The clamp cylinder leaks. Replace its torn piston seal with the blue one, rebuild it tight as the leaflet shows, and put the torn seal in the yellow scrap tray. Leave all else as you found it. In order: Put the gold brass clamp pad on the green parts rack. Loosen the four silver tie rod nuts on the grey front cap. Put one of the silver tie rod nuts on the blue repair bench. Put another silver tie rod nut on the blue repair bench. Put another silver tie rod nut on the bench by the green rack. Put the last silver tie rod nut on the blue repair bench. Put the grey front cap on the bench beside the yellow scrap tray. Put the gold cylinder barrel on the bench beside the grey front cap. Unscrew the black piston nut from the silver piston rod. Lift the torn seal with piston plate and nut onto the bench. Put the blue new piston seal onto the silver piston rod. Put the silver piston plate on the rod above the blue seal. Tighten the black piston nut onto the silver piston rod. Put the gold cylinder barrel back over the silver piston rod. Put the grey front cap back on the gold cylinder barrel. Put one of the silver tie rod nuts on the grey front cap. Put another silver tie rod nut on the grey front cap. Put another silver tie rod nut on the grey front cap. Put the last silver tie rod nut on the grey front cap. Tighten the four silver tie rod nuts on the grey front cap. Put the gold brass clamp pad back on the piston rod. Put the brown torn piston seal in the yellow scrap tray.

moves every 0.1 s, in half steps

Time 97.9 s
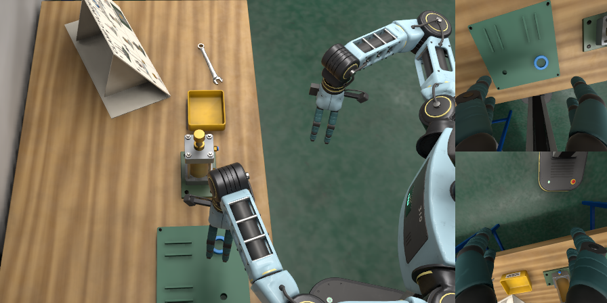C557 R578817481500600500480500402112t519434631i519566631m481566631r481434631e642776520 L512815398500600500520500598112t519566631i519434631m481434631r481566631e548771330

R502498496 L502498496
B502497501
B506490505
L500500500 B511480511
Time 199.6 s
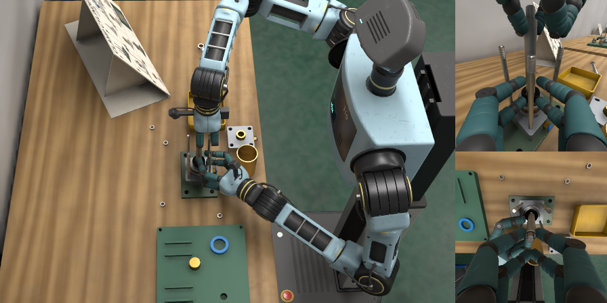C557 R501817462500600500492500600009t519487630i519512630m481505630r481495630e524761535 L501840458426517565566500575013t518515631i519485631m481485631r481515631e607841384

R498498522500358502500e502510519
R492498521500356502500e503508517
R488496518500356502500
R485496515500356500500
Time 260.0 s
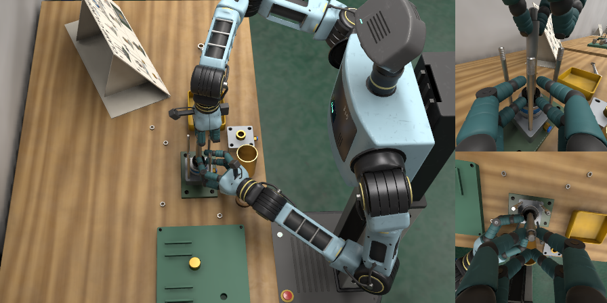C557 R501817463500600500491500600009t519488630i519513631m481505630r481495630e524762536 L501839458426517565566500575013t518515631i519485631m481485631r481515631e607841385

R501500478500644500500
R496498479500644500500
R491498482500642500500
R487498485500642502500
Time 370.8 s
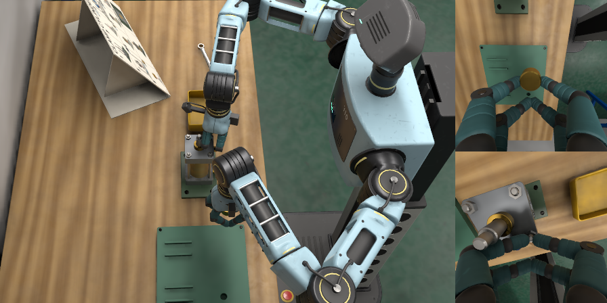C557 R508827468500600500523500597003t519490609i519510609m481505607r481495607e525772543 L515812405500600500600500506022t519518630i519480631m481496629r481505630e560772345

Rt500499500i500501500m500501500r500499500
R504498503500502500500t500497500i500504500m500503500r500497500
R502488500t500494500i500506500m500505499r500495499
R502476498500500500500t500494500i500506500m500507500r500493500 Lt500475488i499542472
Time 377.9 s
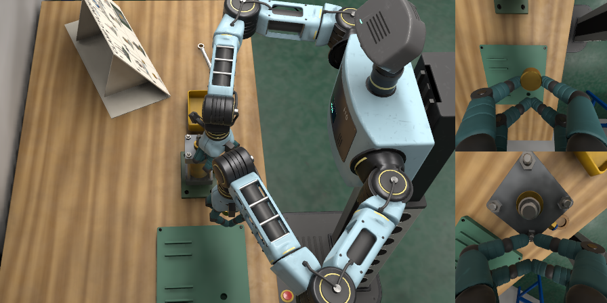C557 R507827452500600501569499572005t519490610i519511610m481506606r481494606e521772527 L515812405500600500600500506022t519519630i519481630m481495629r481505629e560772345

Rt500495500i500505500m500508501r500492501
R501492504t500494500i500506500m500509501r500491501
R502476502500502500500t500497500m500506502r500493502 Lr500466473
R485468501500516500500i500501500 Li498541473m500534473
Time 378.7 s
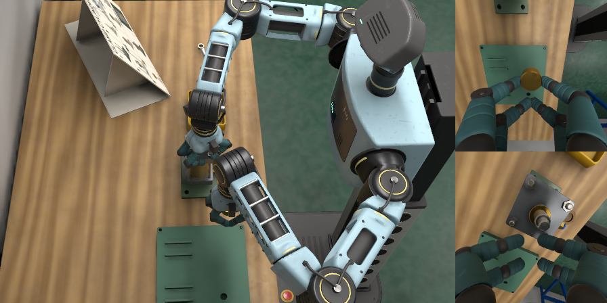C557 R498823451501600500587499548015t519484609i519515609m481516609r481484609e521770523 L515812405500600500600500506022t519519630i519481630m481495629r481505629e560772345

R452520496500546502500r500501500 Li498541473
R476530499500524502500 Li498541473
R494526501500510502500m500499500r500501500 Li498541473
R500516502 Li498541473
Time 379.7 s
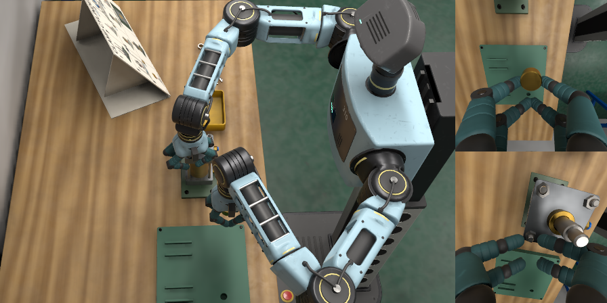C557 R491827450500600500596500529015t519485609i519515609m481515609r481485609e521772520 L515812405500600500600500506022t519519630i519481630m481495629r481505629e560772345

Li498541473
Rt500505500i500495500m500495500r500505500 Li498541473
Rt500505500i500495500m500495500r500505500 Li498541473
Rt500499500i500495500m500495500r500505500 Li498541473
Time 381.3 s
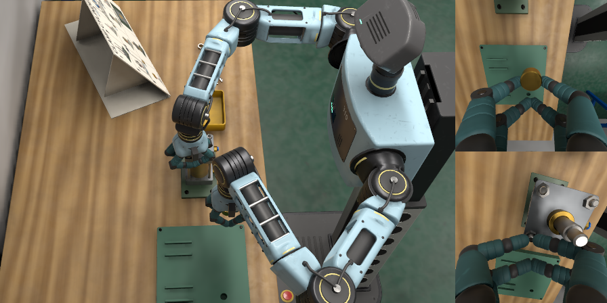C557 R491827450500600500596500529003t519490609i519510609m481505607r481495607e521772520 L515812405500600500600500506022t519519630i519481630m481495629r481505629e560772345

R498500502500538502500t500510492i500485488m500490491r500510491 Li498541473
R494500501500558500500 Li498541473
R491500502498568500500t500511492i500485487m500489490r500511491 Li498541473
R493500503498556500500t500511491i500484486m500488489r500512490 Li498541473
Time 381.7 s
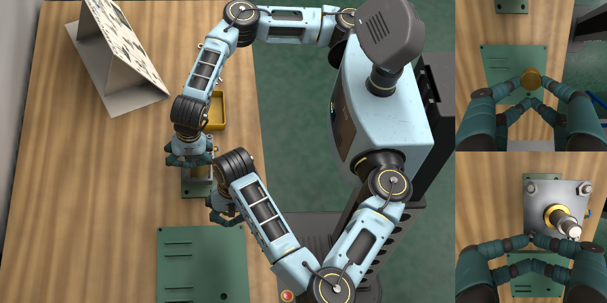C557 R490827450500600500600500502003t519490609i519510609m481505607r481495607e521772520 L515812405500600500600500506022t519519630i519481630m481495629r481505629e560772345

R497500504500534502500 Li498541473
R500500502500514500500 Li498541473
R502500502t500512490i500483484m500487488r500513488 Li498541473
Li498541473
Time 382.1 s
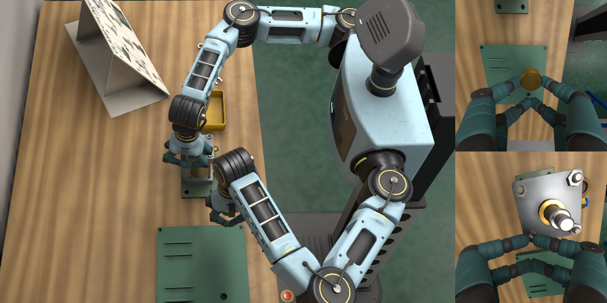C557 R489827450500600500599500488003t519490609i519510609m481505607r481495607e521772520 L515812405500600500600500506022t519519630i519481630m481495629r481505629e560772345

Rt500513489i500482483m500486487r500514487 Li498541473
R500500502500516502500 Li498541473
R497500504500542502500i500481482m500485486 Li498541473
R495500505500564500500t500514488i500480481m500485485r500515486 Li498541473
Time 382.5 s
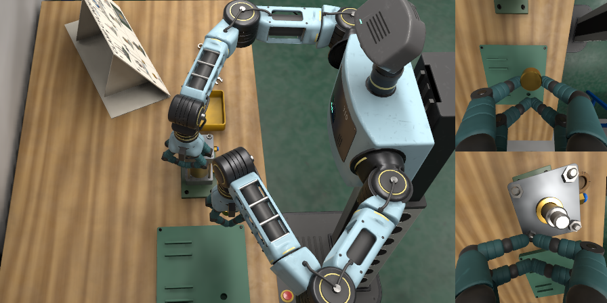C557 R489827450500600500597500475003t519490609i519509609m481505607r481495607e521772519 L515812405500600500600500506022t519519630i519481630m481495629r481505629e560772345

R493500507500574500500 Li498541473
R492500509500578500500 Li498541473
R492500511500578502500 Li498541473
R494500509500564502500 Li498541473
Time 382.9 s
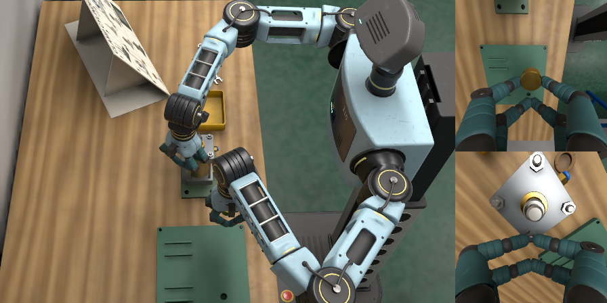C557 R487827451500600500577500436004t519490609i519510609m481505607r481495607e521772519 L515812405500600500600500506022t519519630i519481630m481495629r481505629e560772345

Li498541473
R499500504500516500500 Li498541473
Li498541473
Li498541473
Rt500514488i500480481m500486486 Li498541473
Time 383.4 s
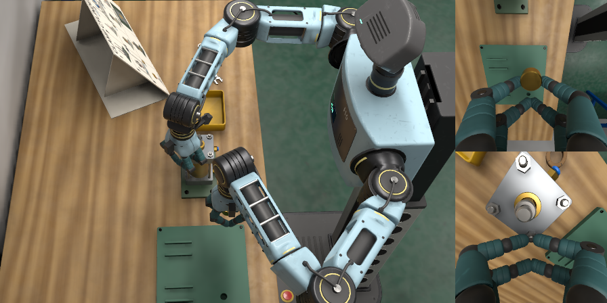C557 R487827451500600500569500428004t519490610i519510610m481505607r481495607e521772520 L515812405500600500600500506022t519519630i519481630m481495629r481505629e560772345

Rt500507495i500489492m500492494r500507494 Li498541473
Rt500499500i500501500m500501500r500499500 Li498541473
Rt500497500i500503500m500502500r500498500 Li498541473
Rt500495500i500505500m500504500r500496500 Li498541473
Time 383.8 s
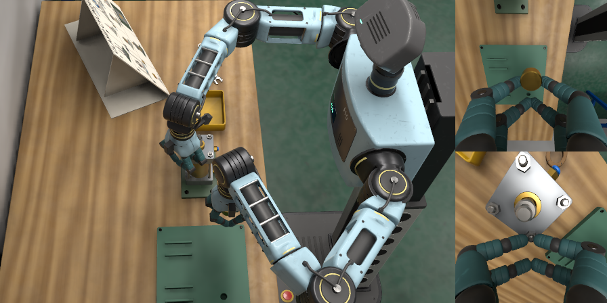C557 R486827451500600500569500428007t519488609i519511610m481507608r481493607e521772519 L515812405500600500600500506022t519519630i519481630m481495629r481505629e560772345

R502490502t500495500i500506500m500507500r500494500 L500496510i498541473
R504474503t500498500i500504500m500507501r500494501 L495494524i498541473
R503448507i500501499r500495501 L489492545i498541473
R502424511498502500500m500503501r500497501 L480492567i498541473
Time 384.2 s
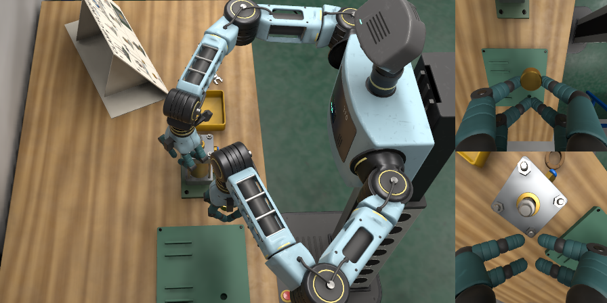C557 R486822451500600500569500428015t519485610i519516609m481514608r481487608e521770520 L513811409500600500600500506022t519519630i519481630m481495629r481505629e557771347

R496422538498504500500r500498501 L471490592i498541473
R491436576500508500500 L462488615i498541473
R485462611500510500500r500499501 L459486630i498541473
R481482631500512500500 L457486638500500502500i498541473
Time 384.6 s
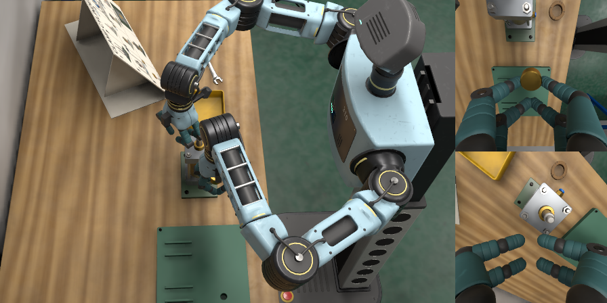C557 R484812463500600500566500425014t519485609i519515609m481515609r481485609e522765528 L507810427501600500600499506022t519519630i519481630m481495629r481505629e543770360

R480496639500514500500 L458488636i498541473
R482504639500514498500 L460490626i498541473
R484514629502514498500 L465492611i498541473
R484524617502512498500 L473496592i498541473
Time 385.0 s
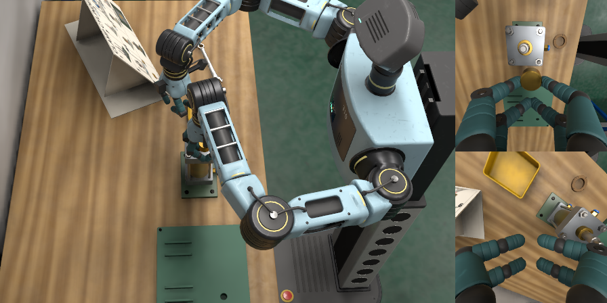C557 R481813486500600499559499420014t519485609i519515609m481515609r481485609e526767546 L500808449501600499600499506022t519519630i519481630m481495629r481505629e533768379

R486532597502510500500 L480498569i498541473
R490532580 L486498546i498541473
R495526556502506500500 L492498527i498541473
R496518538 Li498541473
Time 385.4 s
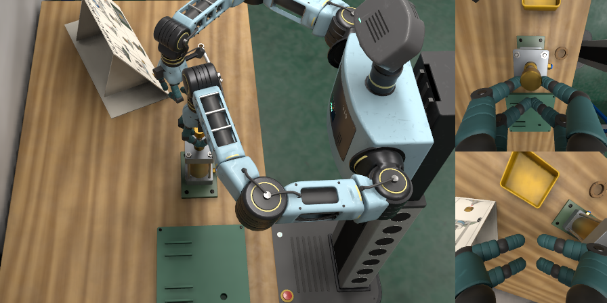C557 R478818500500600499556500417014t519485609i519515609m481515609r481485609e531769555 L497808457500600499600500506022t519519630i519481630m481495629r481505629e530767389

R500510520 Li498541473
Li498541473
R502500500 Li498541473
Li498541473
Li498541473
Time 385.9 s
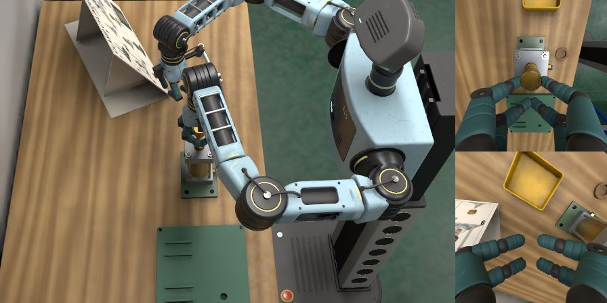C557 R478820502500600500555500417014t519485609i519515609m481515609r481485609e532770557 L497808457500600500600500506022t519519630i519481630m481495629r481505629e530767389

Li498541473
Li498541473
R503498496 Li498541473
R503498495 L503500496i498541473
Li498541473
Li498541473
L503498496i498541473
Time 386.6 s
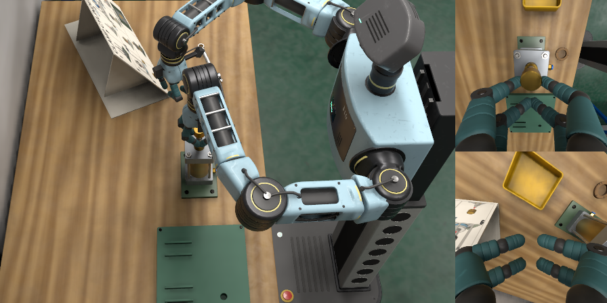C557 R478820501500600500555500417014t519485609i519515609m481515609r481485609e531770556 L497808457500600500600500506022t519519630i519481630m481495629r481505629e530767389

Li498541473
Li498541473
Li498541473
L503502495i498541473
L504504493i498541473
L504508493i498541473
L503510496i498541473
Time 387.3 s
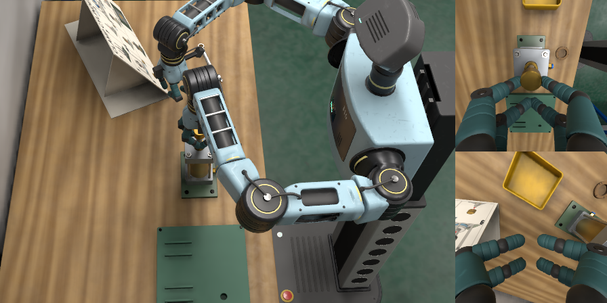C557 R478820501500600500555500417014t519485609i519515609m481515609r481485609e531770556 L497809456500600500600500506022t519519630i519481630m481495629r481505629e530767388

L502514498i498541473
L502516498i498541473
L502516498i498541473
L502516498i498541473
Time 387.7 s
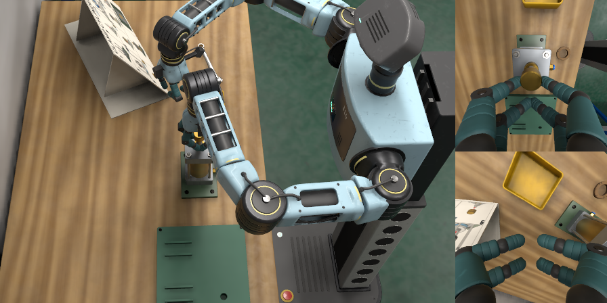C557 R478820501500600500555500417014t519485609i519515609m481515609r481485609e531770556 L497812456500600500600500506022t519519630i519481630m481495629r481505629e530769388

L505514497i498541473
L505514497i498541473
L503518496i498541473
L502518498i498540473
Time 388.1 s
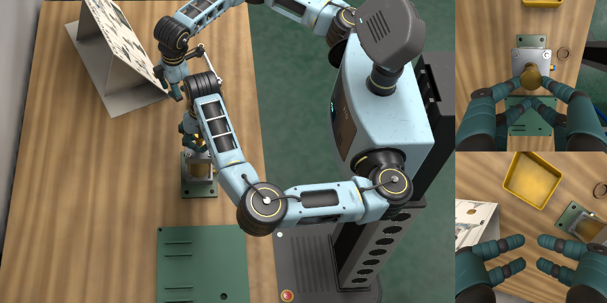C557 R478819501500600500555500417014t519485609i519515609m481515609r481485609e531770556 L497813456500600500600500506020t519518630i519482630m481495629r481505629e530770387

L502516500i498540473
Li498539474
Li498539475
R502498500 Li498539475
Li498539475
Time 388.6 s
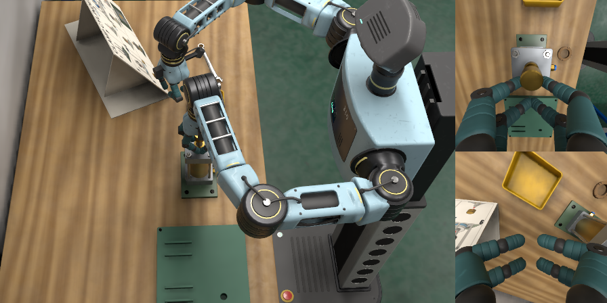C557 R478819501500600500555500417014t519485609i519515609m481515609r481485609e531770556 L497814455500600501600500506019t519518630i519483629m481495629r481505629e530770387

Li498539475
L504512503i498539475
L504516503i498539475
Li498539475
Li498539475
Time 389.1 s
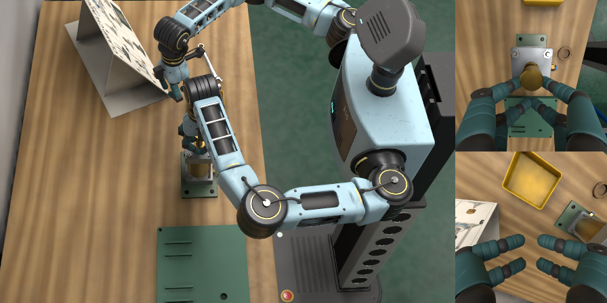C557 R478819501500600500555500417014t519485609i519515609m481515609r481485609e531770556 L497815455500600501600500506019t519518630i519483629m481495629r481505629e530770387

Li498538475
Li498538475
Li498538475
L503510505i498538475
L503506505i498538475
L503502505i498538475
L503498505i498538475e498492508
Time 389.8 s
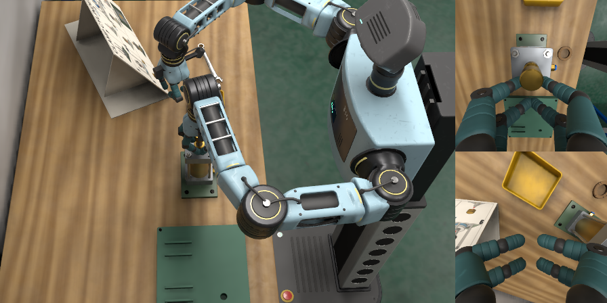C557 R478819501500600500555500417014t519485609i519515609m481515609r481485609e531770556 L497815455500600501600500506019t519518630i519483629m481495629r481505629e530770387

L503494505i498538475e498492508
L503492505i498538476e498492508
L503490505i498538476e498496508
Li498538476e499496506
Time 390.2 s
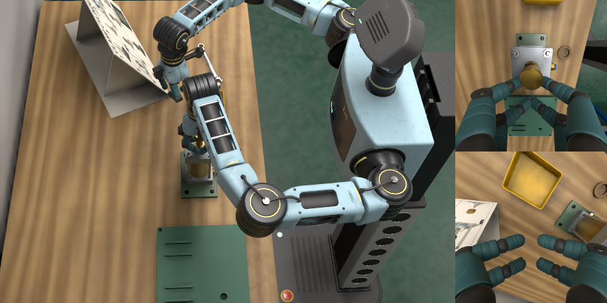C557 R478819501500600500555500417014t519485609i519515609m481515609r481485609e531770556 L497814455500600500600500506019t519518630i519483629m481495629r481505629e530769387

Lt500474488i498538476
Li498538476
Li498538476
Li498538475
R506500501 L503494505t500481493i498529485m500526483r500474483
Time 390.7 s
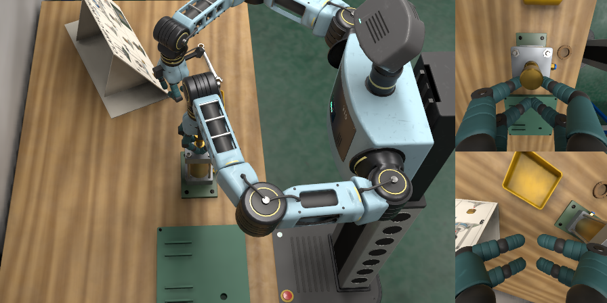C557 R478819501500600500555500417014t519485609i519515609m481515609r481485609e531770556 L497814455500600499600500506019t519518630i519483630m481495629r481505629e530769388

R521504498500498500500 L503498505t500494498i499509497m500508496r500492496
R542508494500494500500 L503502505t500501500i500499500m500499500r500501500
R569514490500488500500 Lt500503500i500497500m500497500r500503500
R593520484500484500500 L504502503t500505500i500495500m500494500r500506500
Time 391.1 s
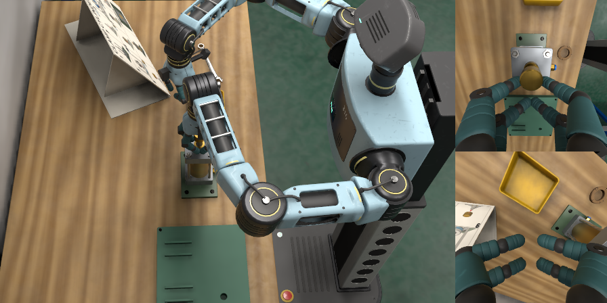C557 R482820500500600500557500418014t519485609i519515609m481515609r481485609e533770559 L497814455500600500600500506023t519520631i519480630m481493630r481507630e530769388

R614526481500480498500e527504536 Lt500517500i500483500m500477501r500524501
R629530478500476498500 L502498500i500480500m500477501r500524501
R637534471498474498500 L502482498t500507500i500489500m500482500
R634540464498468498500 L503464495t500499500i500499500m500491500
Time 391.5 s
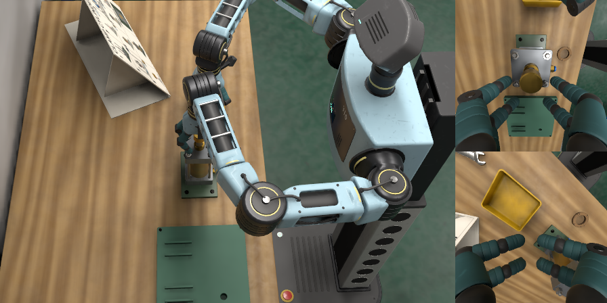C557 R504825497499600500568501426014t519485609i519515609m481515609r481485609e538771565 L497814456500600500600500506056t519535631i519463630m481472631r481529631e530770388

R617556446500458498500 L508444483i500504501r500504500
R592574431500446498500 L514438462
R561588412501434496500 L525450430m500498500e521474437
R536594403500428498500 L535468399i500501500m500499500e531490410
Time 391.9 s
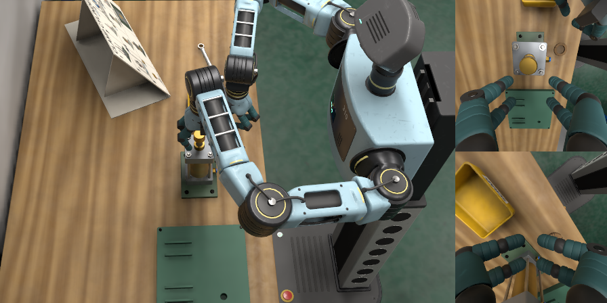C557 R520837487499600500586501449014t519485609i519515609m481515609r481485609e534776561 L499804451500600500600500506050t519533631i519467631m481468631r481533631e532766383

R529594400500426498500 L541484380e545494391
R532590404498430500500 L545490372e558490387
R537578420498440500500 L547490373e567488391
R538564436498450502500 L548488375e574494399
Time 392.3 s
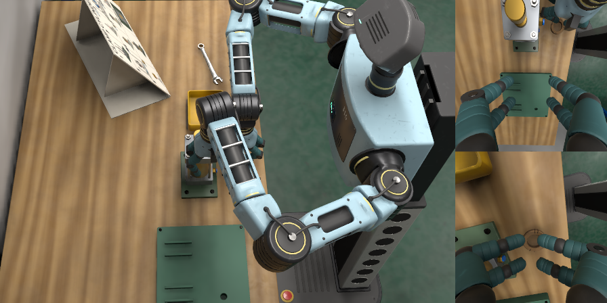C557 R525852470501600501599499487014t519485610i519515609m481515609r481485609e526783545 L505802430499600501600501506049t519533631i519467631m481467631r481533631e541764364

R532548453498462502500 L548490377
R523534466498474502500 L545492379
R514520482498486502500 L542492386
L540492396
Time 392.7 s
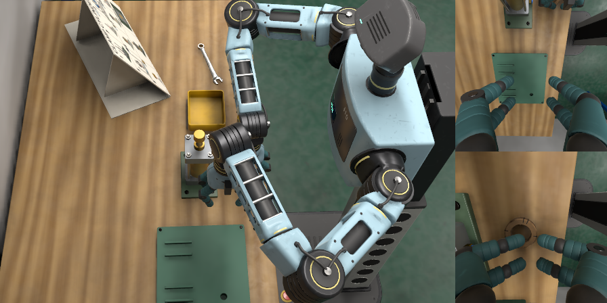C557 R529859464500600500600500505014t519485610i519515609m481515609r481485609e524787538 L512801412499600501600501506049t519533631i519467631m481467631r481533631e555765349

L534492415
L528494432
R502500502500500500500 L520496453
L512498470
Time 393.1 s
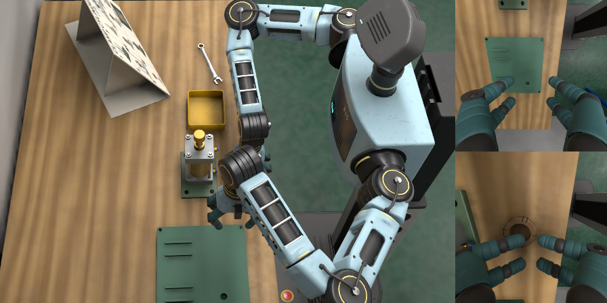C557 R530860463500600500600500506014t519485610i519515609m481515609r481485609e524787538 L517799397499600501600501506049t519533631i519467631m481467631r481533631e566767342

L507498485
hold
hold
hold
hold
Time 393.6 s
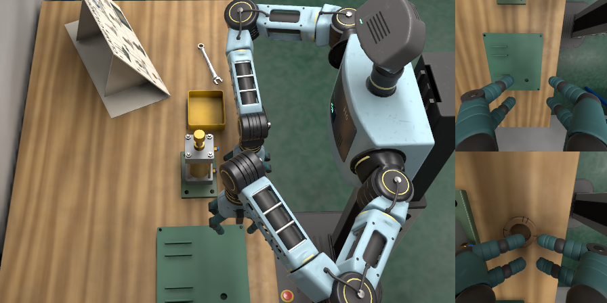C557 R530860463500600500600500506014t519485610i519515609m481515609r481485609e524787538 L518799395500600500600500506049t519533631i519467631m481467631r481533631e567768341

hold
R502500502 L501500504
R501500504
hold
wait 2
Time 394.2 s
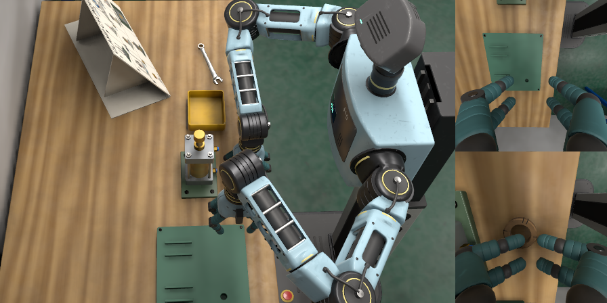C557 R530860464500600500600500506014t519485610i519515609m481515609r481485609e524787538 L518800395500600500600500506049t519533631i519467631m481467631r481533631e567768341

hold
R504506501
R504514501
R506524499
R507530497
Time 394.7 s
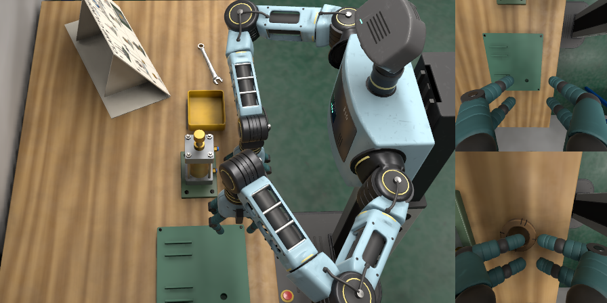C557 R530863463500600500600500506014t519485610i519515609m481515609r481485609e524788537 L518800395500600500600500506049t519533631i519467631m481467631r481533631e567768341

R507526497
R506518499
hold
hold
hold
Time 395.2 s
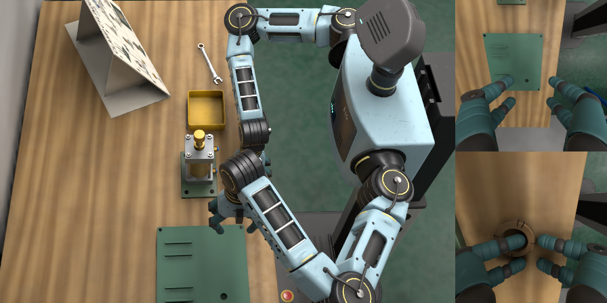C557 R531865463500600500600500506014t519485609i519515609m481515609r481485609e524790536 L518800395500600500600500506049t519533631i519467631m481467631r481533631e567768341

Rt500505500i500495500m500495500r500505500
hold
Rt500505500i500495500r500505500
Rm500495500r500505500
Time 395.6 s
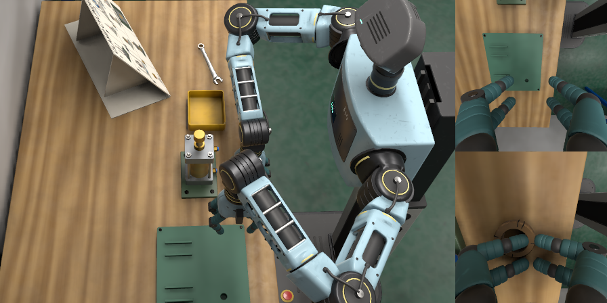C557 R531865463500600500600500506006t519490609i519511609m481510609r481490609e524790536 L518800395500600500600500506049t519533631i519467631m481467631r481533631e567768341

Rt500499500i500501500m500495500r500505500
Rr500505500
Rt500501499i500498499m500500499r500501499
Rt500504498i500495497m500497497r500503497
Rt500506497i500492495m500494495r500505495
